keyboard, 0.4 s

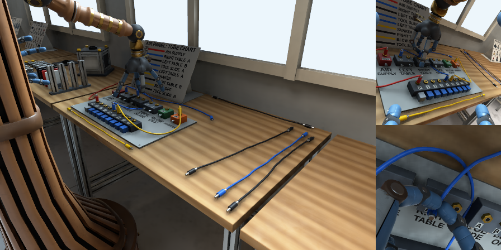R -241 438 1278, 0 100 0, 39 0 -92, 0, tips 0 -8 165, 116 0 177, 0 10 165, -126 0 173. L -665 261 1173, 98 -2 19, 5 -95 -32, 195, tips 0 110 179, 110 0 179, 0 -109 179, -109 0 179. Camera 505, 0 44 90, 100 0 0

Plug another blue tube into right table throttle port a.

R> a1 s1
